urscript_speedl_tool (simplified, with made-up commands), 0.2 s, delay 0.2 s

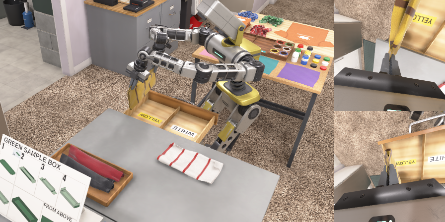R -25 968 1698, -15 98 10, 86 18 -48, 4. L -135 965 1506, -32 95 4, 83 30 -47, 4. Base. Camera 1952, 3 59 80, 100 -5 0

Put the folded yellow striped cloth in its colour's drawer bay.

right: speedl(in_tool([-0.005, 0.004, 0.061, 0.00, 0.00, 0.00]), a=5)
right: rq_move(243)
left: speedl(in_tool([0.012, -0.003, 0.059, 0.07, -0.02, 0.00]), a=5)
left: rq_move(240)
set_base([0.000, 0.000, 0.00])
